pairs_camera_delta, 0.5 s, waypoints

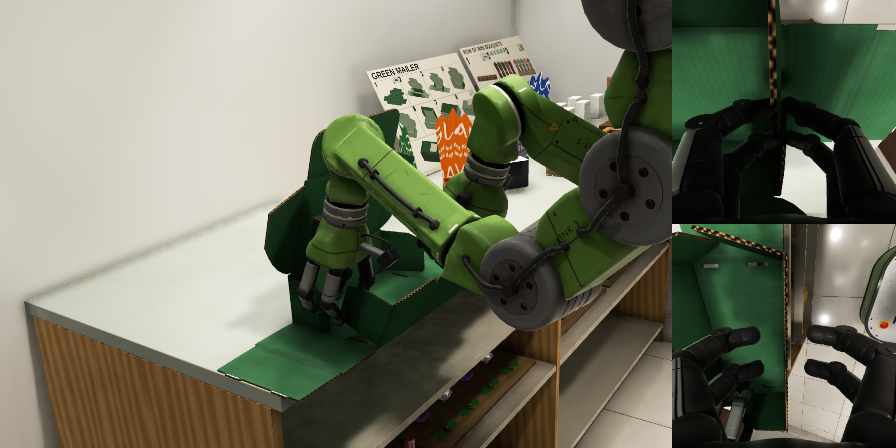R 176 60 1129, -21 84 50, 77 46 -45, 39, tips 18 -28 131, 18 28 131, -18 27 130, -18 -28 130. L -5 126 1080, -11 89 44, -63 28 -72, 3, tips 18 4 144, 18 -14 138, -18 -6 140, -18 8 140. Base. Camera 1297, -7 -95 -31

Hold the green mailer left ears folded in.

R: position x=-6 y=+34 z=+21 rotation rx=+0.4 ry=+0.3 rz=+0.7 thumb thumb_x=+0 thumb_y=+1 thumb_z=+0 index index_x=+0 index_y=+1 index_z=+0 middle middle_x=+0 middle_y=+1 middle_z=+0 ring ring_x=+0 ring_y=+0 ring_z=+0 | L: position x=+0 y=+0 z=+0 rotation rx=+0.0 ry=+0.0 rz=+0.0 grip=-1 thumb thumb_x=+0 thumb_y=+0 thumb_z=+0 index index_x=+0 index_y=+0 index_z=+0 middle middle_x=+0 middle_y=+8 middle_z=-4 ring ring_x=+0 ring_y=-9 ring_z=-4 | base forward=+0 left=+0 turn_left=+0.0
